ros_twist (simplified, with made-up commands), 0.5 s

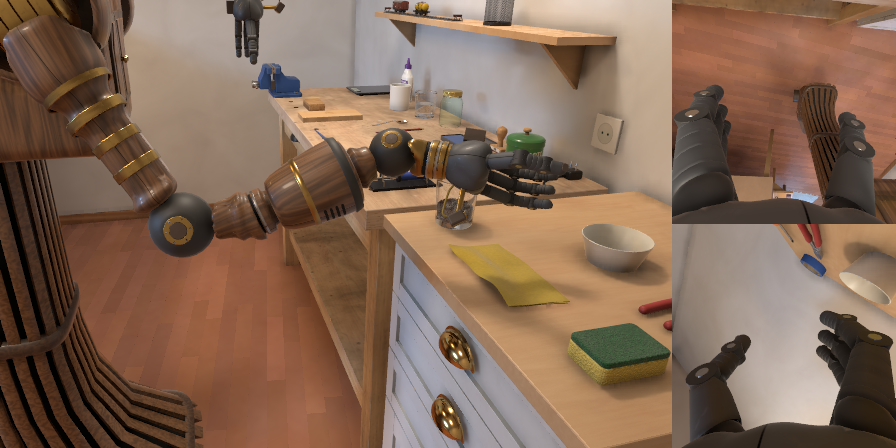R 768 -473 1065, 83 -55 -6, 41 69 -60, 80, tips 0 -49 145, 23 48 147, 0 48 147, -23 48 147. L 435 370 1152, 0 0 -100, 0 -100 0, 126, tips 0 76 145, 23 -74 147, 0 -74 147, -23 -74 147. Camera 280 -1101 1315, 24 88 -41, 97 -25 1

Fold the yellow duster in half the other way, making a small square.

right_twist: {linear: {x: -0.044, y: 0.036, z: -0.113}, angular: {x: 0.86, y: 1.06, z: -0.10}}
right_gripper: {position: 0.080}
right_thumb: {thumb_x: 0.000, thumb_y: 0.000, thumb_z: 0.000}
right_index: {index_x: 0.000, index_y: 0.000, index_z: 0.000}
right_middle: {middle_x: 0.000, middle_y: 0.000, middle_z: 0.000}
right_ring: {ring_x: 0.000, ring_y: 0.000, ring_z: 0.000}
left_twist: {linear: {x: 0.000, y: 0.000, z: 0.000}, angular: {x: 0.00, y: 0.00, z: 0.00}}
left_gripper: {position: 0.126}
left_thumb: {thumb_x: 0.000, thumb_y: 0.000, thumb_z: 0.000}
left_index: {index_x: 0.000, index_y: 0.000, index_z: 0.000}
left_middle: {middle_x: 0.000, middle_y: 0.000, middle_z: 0.000}
left_ring: {ring_x: 0.000, ring_y: 0.000, ring_z: 0.000}
